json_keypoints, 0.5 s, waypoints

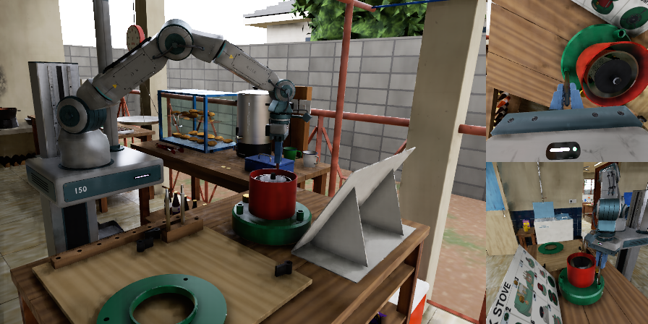R 483 459 1001, 0 0 -100, 50 -87 0, 11. Camera 1156 -418 1279, -67 70 -26, 72 69 2
{"arm": {"points": [483.2, 458.5, 1121.3, 475.4, 472.3, 1001.3, 491.0, 445.0, 1001.2]}}

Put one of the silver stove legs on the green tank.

{"arm": {"points": [481.9, 458.0, 1111.6, 475.2, 470.3, 991.7, 488.8, 446.4, 991.6]}}
